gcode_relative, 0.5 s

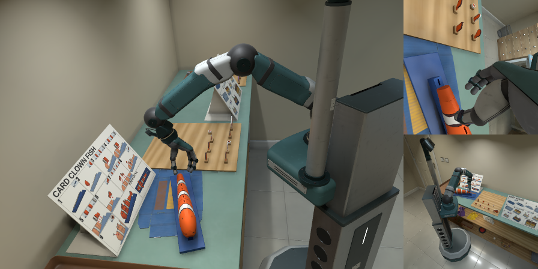R 319 442 947, -32 25 -91, 3 -96 -28, 45, tips 15 16 125, 24 77 126, 7 77 126. Base. Camera -523 738 1637, 77 -36 -52, -47 -88 -9

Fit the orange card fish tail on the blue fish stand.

G91 G1 X-26.5 Y-6.2 Z0.2 A16.6 B-2.9 C30.1 S45.1
